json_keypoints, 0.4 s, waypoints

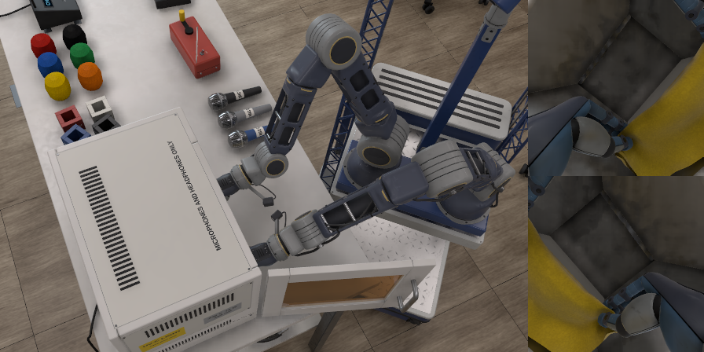R 546 -509 123, 38 -37 -85, 61 -59 53, 3, tips 13 26 105, 18 42 105, 4 43 106, -10 39 102. L 670 -381 123, 37 -38 -85, -59 61 -53, 3, tips 11 -29 105, 18 -44 106, 3 -45 107, -11 -39 102. Camera 1101 -214 1395, -48 -13 -87, -34 94 5
{"right": {"points": [500.2, -464.8, 224.9, 538.7, -502.2, 117.0, 552.9, -516.2, 129.4], "thumb": [13.0, 26.5, 104.7], "index": [18.5, 41.9, 105.4], "middle": [3.8, 43.2, 106.2], "ring": [-10.5, 38.5, 102.3]}, "left": {"points": [625.4, -335.6, 224.4, 663.1, -373.9, 116.5, 676.9, -387.9, 128.8], "thumb": [11.4, -28.5, 105.3], "index": [18.3, -44.1, 106.1], "middle": [2.8, -44.5, 107.0], "ring": [-10.8, -39.0, 102.3]}}

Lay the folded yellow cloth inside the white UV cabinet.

{"right": {"points": [554.4, -516.7, 189.4, 592.7, -553.8, 81.4, 605.0, -565.8, 91.8], "thumb": [14.9, 51.1, 95.2], "index": [15.6, 27.0, 98.4], "middle": [4.1, 34.7, 101.5], "ring": [-10.2, 38.5, 102.1]}, "left": {"points": [678.9, -389.4, 189.3, 716.1, -426.9, 81.1, 728.1, -439.2, 91.3], "thumb": [15.1, -54.6, 94.7], "index": [15.7, -28.3, 98.8], "middle": [4.0, -35.3, 101.8], "ring": [-10.4, -38.7, 102.5]}}
